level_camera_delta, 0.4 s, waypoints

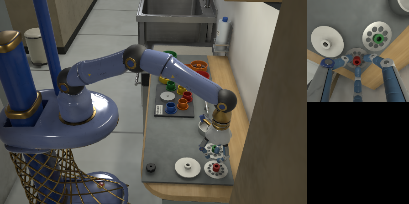R 230 815 757, 0 100 0, 100 0 4, 32, tips 0 -24 147, 21 12 146, -21 12 146. Base. Camera 1742, 0 60 80, 100 0 0

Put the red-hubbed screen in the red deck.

R508518478500500500500i499500500m501500500 B500500500
